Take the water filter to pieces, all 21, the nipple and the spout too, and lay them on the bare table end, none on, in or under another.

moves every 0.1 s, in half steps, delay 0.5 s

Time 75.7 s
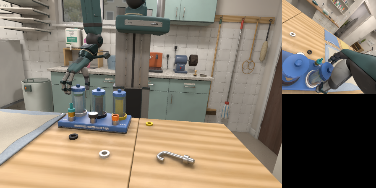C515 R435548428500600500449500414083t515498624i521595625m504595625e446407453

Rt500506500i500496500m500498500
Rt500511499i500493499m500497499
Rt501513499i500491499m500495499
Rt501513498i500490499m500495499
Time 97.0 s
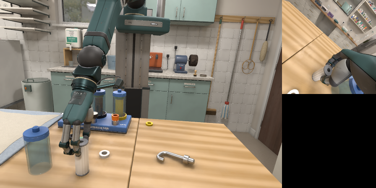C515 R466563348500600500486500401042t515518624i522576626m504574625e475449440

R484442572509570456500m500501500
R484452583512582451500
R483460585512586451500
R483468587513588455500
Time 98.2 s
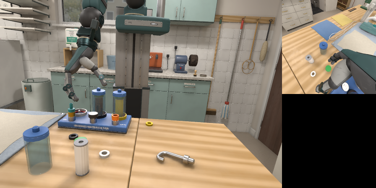C515 R462534385553578468416552487082t515498624i521595626m504595625e468400447

R494486583516588481500
R496488581518588485500
R498494575517584487500
R498502563514570493500
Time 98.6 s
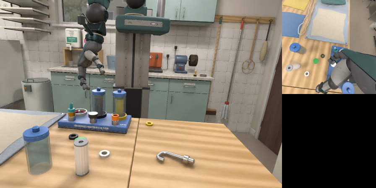C515 R460529404539572443439567543082t515498624i521595626m504595625e468390453

R498510546511552496500
R499524526508530497500
R501530508
R500520500
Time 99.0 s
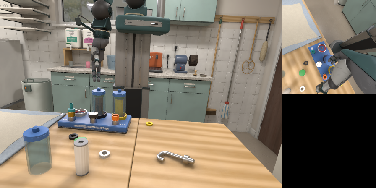C515 R458527421507576436488564576082t515498624i521595626m504596625e468384457

hold
R500500500
R500500500
hold
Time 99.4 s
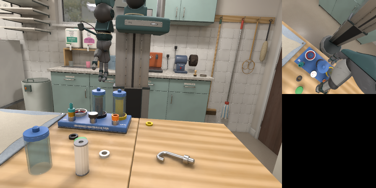C515 R457531427493580440510561579082t515498624i521595626m504596625e468386455

hold
hold
hold
R500518500
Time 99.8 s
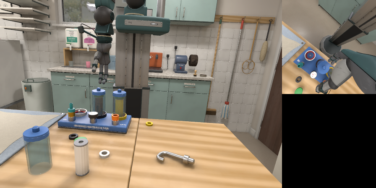C515 R457532427493580440509560579082t515498624i521595626m504596625e467387454

R500536500
R499550498
R500558500
R501560502
R501556502
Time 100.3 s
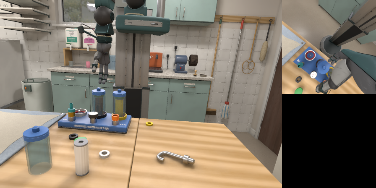C515 R457533427493580440509560579082t515498624i521595626m504596625e467388454

R500544500
R500530500
R501514502
hold
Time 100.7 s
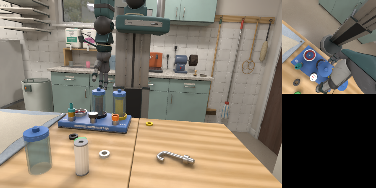C515 R457544427493580440509560579082t515498624i521595626m504596625e466399448

hold
Rt500513500i500489500m500488500
hold
Rt500512500i500490500m500488500
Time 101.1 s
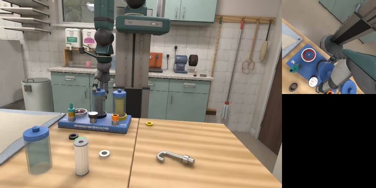C515 R457553427493580440509560579082t515498624i521595626m504596625e465406446

Rt500501500i500501500m500501500
R499500498t500506500i500498500m500499499
Rt500508500i500497500
R498500501500486500500t500511500i500493500m500495500
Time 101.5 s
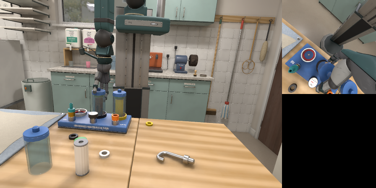C515 R457553428493580440509560579070t515504624i521590626m504589625e465406446

R496500500500462500500t500512500i500492500m500494500
R493500498500434500500t500513500i500491500m500494500
R490500497500406500500t499514500i500491500m500493500
R492500495500392500500
R493500492498388501500
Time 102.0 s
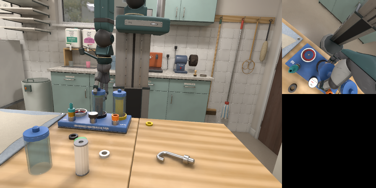C515 R457553427494580440508560579067t516506624i521589626m504589625e465406446

R495500491498388501500
R497500491498388501500
R500500489498386501500
R503500490500386500500
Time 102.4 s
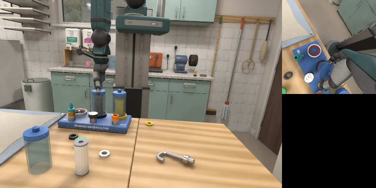C515 R457553427527580447464560572066t516507625i521588625m504588625e460406447

R505502492500388500500
R507500491500388500500
R509500495500386500500
R509502497500386500500
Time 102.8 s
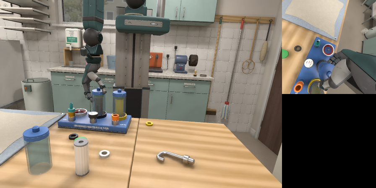C515 R457553427558580485423560520066t516507625i521588625m504588626e456407448

R512500498500388500500
R513500500502388499500
R512502504502388499500t498513499m501493499
R511502507502388499500
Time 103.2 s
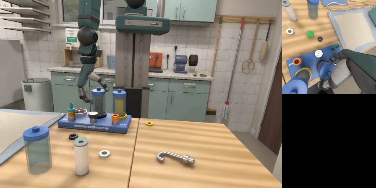C515 R457552426549580534434560454066t516507625i521588625m503588626e458409447

R509500507502396499500
R507500508502412499500
R503500508502440499500
R500502504502472499500
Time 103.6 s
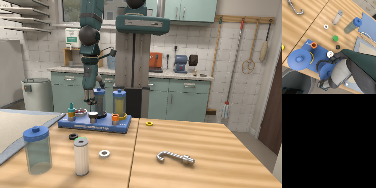C515 R458552426506580560492560420066t516507625i521588625m504588626e463409445

R499502503
hold
hold
R499500503t499506500i499496500m500496500
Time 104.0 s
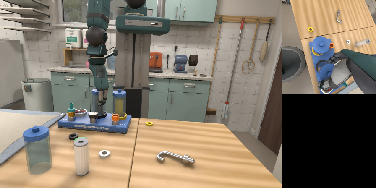C515 R458552427465580549546560434066t515507625i521588625m504589625e467409444

Rt500501500i499500500m500500501
Rt500498500i500502500m500502500
R498502501502506499500t500496500i500504500m500504500
R496502500502528499500t500491500i500507500m500507499
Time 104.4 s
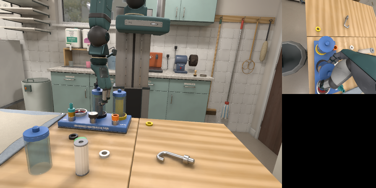C515 R458552427462580546551560438067t515507625i521589625m504589625e467409444

R495500498500554500500i500507500m500507500
R492500496500582500500t500495500i500503500m500503500
R490500497500602500500t500499500i500499500
R489500498500610500500m500499500
R489500500500612500500
R491500503500612500500
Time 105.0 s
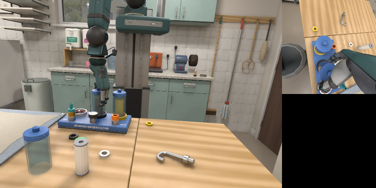C515 R458552427473580554536560429082t515499625i521597625m504596625e466409444

R491500505500612500500
R494500507500612500500
R494498507498612501500
R495498508500612500500
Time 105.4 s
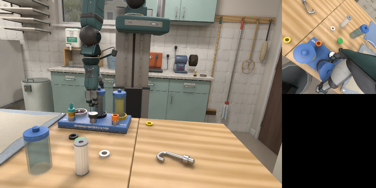C515 R457553427520580557474561425083t515498625i521596625m504596625e460410446

R497500510500612500500
R500500511500612500500
R503500509500612500500
R505500509500612500500
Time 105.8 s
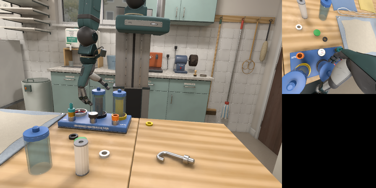C515 R457552427556580522426560471083t515498625i521596625m504596625e456408448

R507500508500612500500
R507500508500612500500
R508500505500610500500
R508500504500596500500
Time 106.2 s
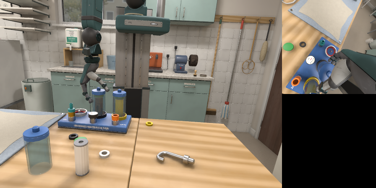C515 R457552427553580472429560537083t515498625i521596625m504596625e457406448

R507500502500576500500
R503500501500544500500
hold
hold
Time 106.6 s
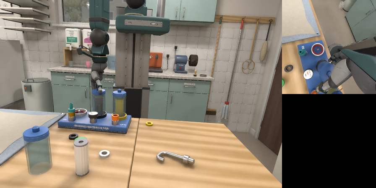C515 R457552427514580442481560577083t515498625i521596625m504596625e462406447

hold
Rt500505500i500494500m500494500
Rt500511500i500488500m500488500
Rt500511500i500488500m500488500
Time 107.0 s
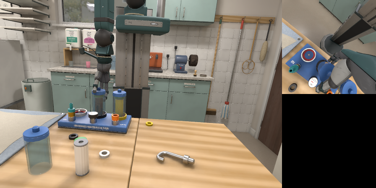C515 R457552428493580440510560579083t515498625i521596625m504596625e465406446

Rt500510500i500501500m500494500
Rt500501500i500499500m501500500
Rt500506500i500495500m501498499
Rt500511500i500490500m500495499
hold
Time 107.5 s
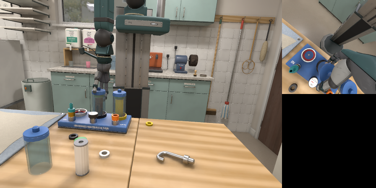C515 R457552428493580440509560579069t515505625i521589625m504589625e465406446

R499500498500496500500t500513500i500489500m500494500
R497500499500474500500
R495500498500448500500
R492500496500420500500
R492500495498398501500
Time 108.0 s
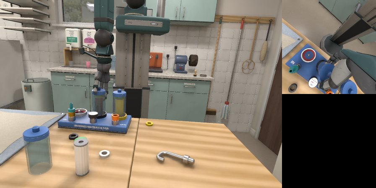C515 R457552428493580440509560579067t515506625i521588625m504588625e465406446

R493500492498388501500
R495500491498386501500
R497500491498386501500
R498500490500388500500
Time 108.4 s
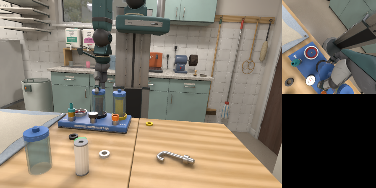C515 R457552427515580443480559578066t516506625i521588625m504588625e462406447

R502500489500388500500
R505500490498388501500
R506500493500386500500
R509500495500386500500
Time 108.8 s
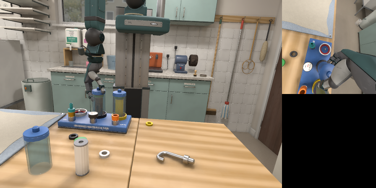C515 R457552427554580473429560536067t516506625i521588625m504588625e457406448

R511500496500388500500
R512500498500388500500
R513500500502388499500
R512500504502388499500
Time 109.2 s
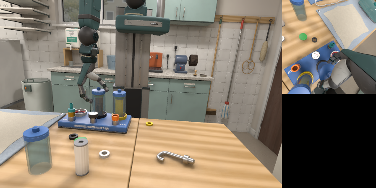C515 R457552426556580523426560469066t516506625i521588625m504588625e456408448

R511500507502386499500
R512500508502390499500
R508500510502404499500
R505502509502424499500
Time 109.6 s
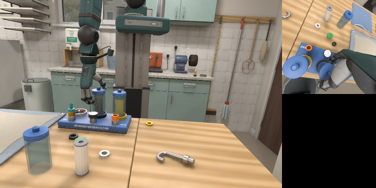C515 R458552426519580557475560424066t516507625i522588625m504588625e461409446

R503502508502456499500
hold
hold
hold
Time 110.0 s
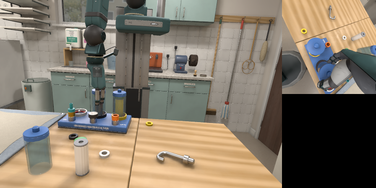C515 R458552426472580552537560429066t516507625i522588625m504589625e466409444

R498500505t499506500i500495500m500497500
Rt500501500i500500501m500499500
Rt500498500i500502500m500502500
R497502503502506499500t500495500i500503500m500504500
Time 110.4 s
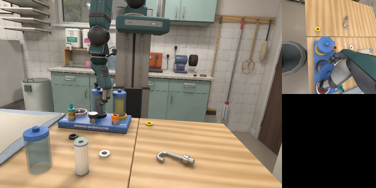C515 R458552427462580546550560438067t516507625i522588625m504589625e467408444

R496502501502526499500t499492500i500506500m500506500
R496502500502554499500m500506500
R492500496500582500500m500503500
R492500496500602500500i499500500
R491500499500612500500m500499500
R490500502500612500500
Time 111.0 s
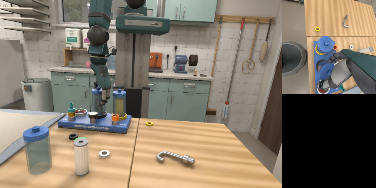C515 R458552427466580550545560434076t516502625i522594625m504593625e466409444

R488500502500612500500i500499500
R491500503500612500500
R494500507500612500500
R495500508500612500500
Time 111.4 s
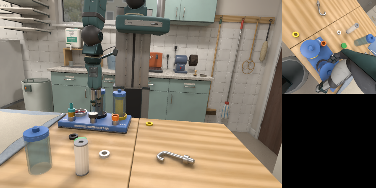C515 R458552427508580560490560421083t515498625i521596626m504596625e462409446

R495500510500612500500
R497500510500612500500
R499500509500612500500
R502500510500612500500
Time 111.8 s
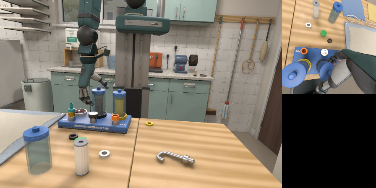C515 R457552427550580534434560456082t515498625i521595626m504596625e457408448

R505500509500612500500
R507500508500612500500
R509500507500612500500
R508500505500610500500
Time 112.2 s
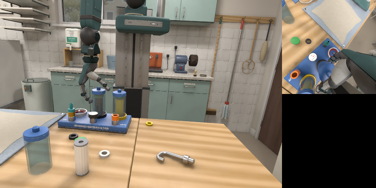C515 R457552427558580484423560521082t515498625i521595626m504596625e456406449

R508500504500596500500
R506500500500576500500
R503500501500544500500
hold
